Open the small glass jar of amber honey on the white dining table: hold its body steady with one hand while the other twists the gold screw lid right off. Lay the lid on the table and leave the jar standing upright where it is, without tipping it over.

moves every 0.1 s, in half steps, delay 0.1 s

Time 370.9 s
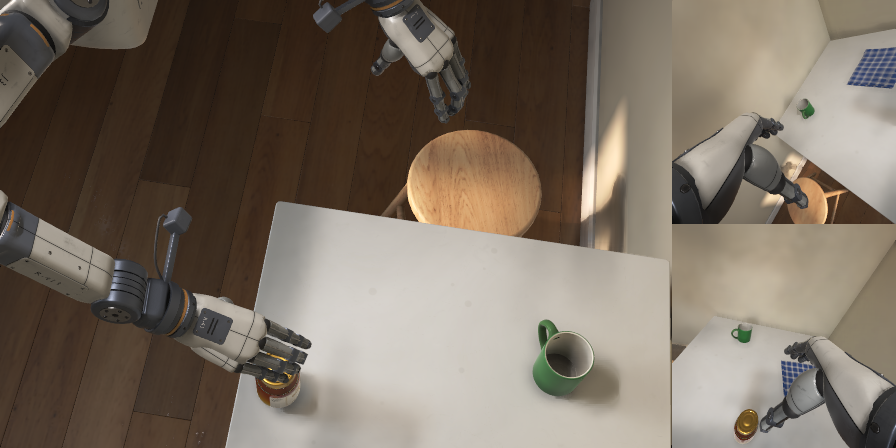C562 R484798370534590526586481453096t515488623i521606624m504606625r487607622l472604602e405710377 L534776449500600500424501564096t515512623i521394624m504394625r487393622l472396602e505748530

R482516504523522479500 L459516485500538500500
R482518504523522479500 L459514485500538500500
R482518504523522479500 L459514483500538500500
R482520504523522479500 L461514484499538502500
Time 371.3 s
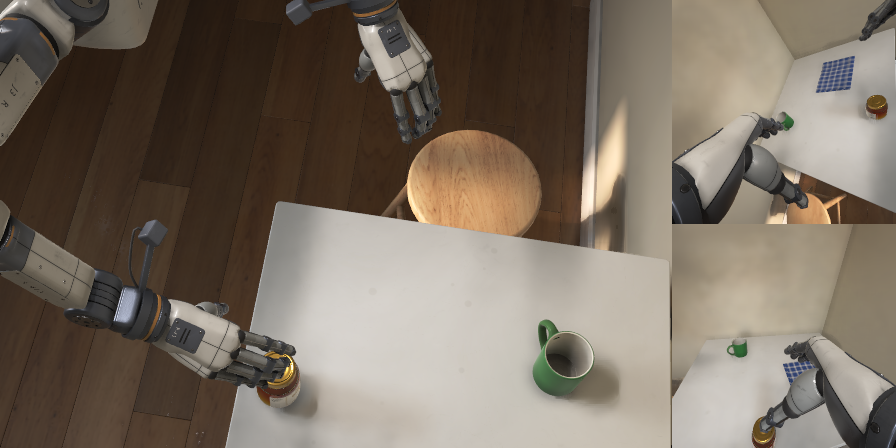C562 R481801371553578533573477435096t515488623i521606624m504606625r487607622l472604602e407713376 L525779446501600500446501584096t515512623i521394624m504394625r487393622l472396602e504750531

R482520504523520479500 L461516484499540502500
R480518503523520479500 L461516484500540500500
R482518504523522479500 L461516484500538500500
R482518504523522479500 L461516486500538500500
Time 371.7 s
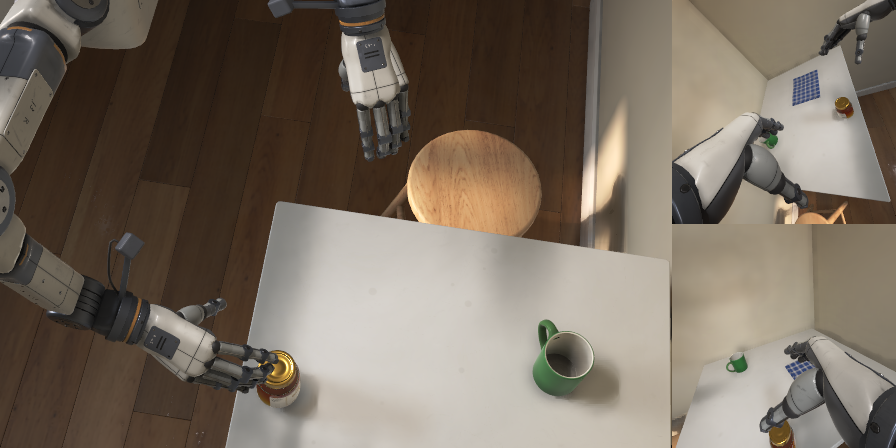C562 R478805372570562535558479421096t515488623i521606624m504606625r487607622l472604602e413719374 L517782442500600500473500596096t515512623i521394624m504394625r487393622l472396602e504751531

R481520506523522479500 L459516483500538500500
R481520506523522479500 L460514481500540500500
R483518506523522479500e524550504 L462514482499538502500
R483518506523522479500 L460514481499538502500
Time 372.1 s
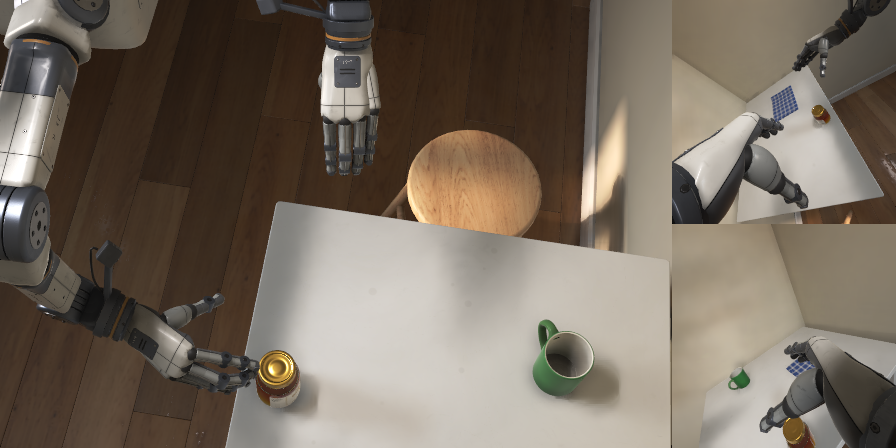C562 R474808373584544531541485410096t515488623i521606624m504606625r487607622l472604602e421729373 L508786439500600500501500600096t515512623i521394624m504394625r487393622l472396602e503752528

R480520508523522479500 L459514483500538500500
R487516506520520480500 L462514486500536500500
R488514504517516483500 L470512489500530500500
R492508504510510489500 L479508492500518500500
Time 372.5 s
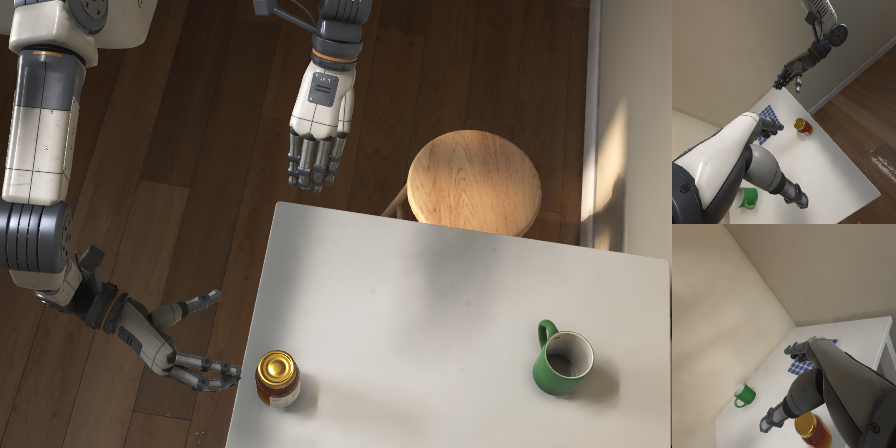C562 R471811374594525522524496403096t515488623i521606624m504606625r487607622l472604602e424740375 L499789435500600500529500596096t515512623i521394624m504394625r487393622l472396602e502753522

R497504503506504496500 L491502497500508500500
hold
hold
L500500500
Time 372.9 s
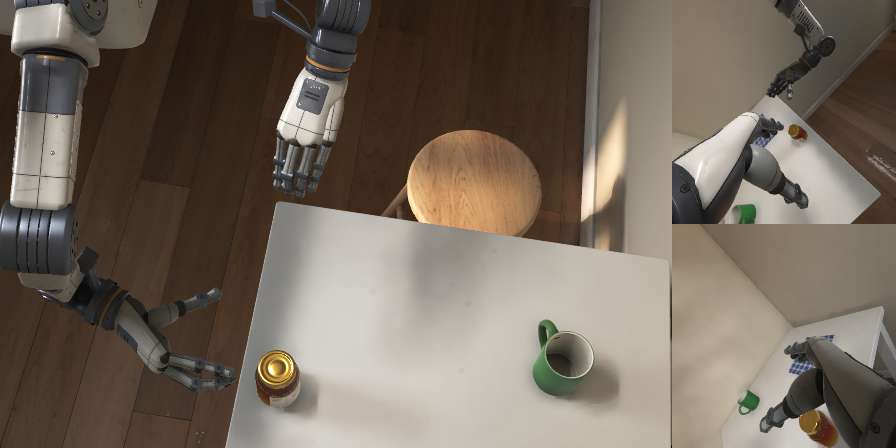C562 R470812374596519519520500402096t515488623i521606624m504606625r487607622l472604602e425743376 L497790434500600500538500593096t515512623i521394624m504394625r487393622l472396602e502753520

R501502498 L500502500
R500510500e500510500 L500510500e504504501
R500520500e500522500 L500522500e504516501
R500530500e498532499 L500532500e502530501
R500538500e500540500 L500538500e500538500
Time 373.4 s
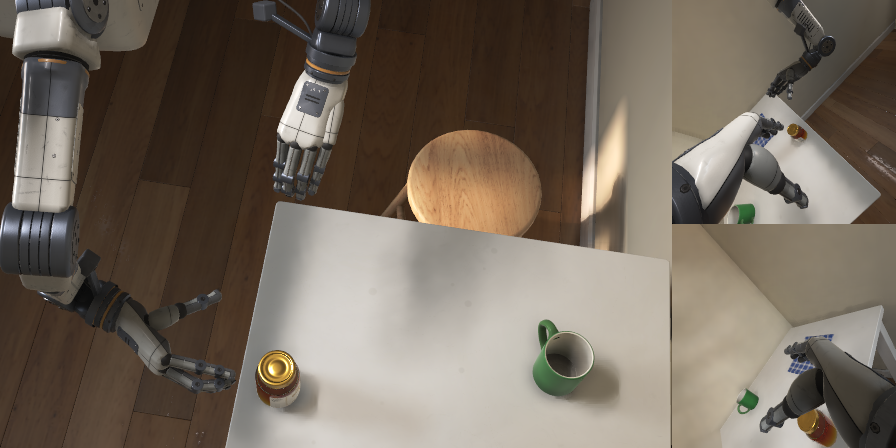C562 R470815374596519520520500402096t515488623i521606624m504606625r487607622l472604602e425746376 L497792434500600500537500593096t515512623i521394624m504394625r487393622l472396602e502755521

R500548500e501548503 L500548500e497544501
R500552500e503552503 L500552500e497546501
R500544500e502546501 L500544500e500542500
R500544500e500546500 L500544500e500544500
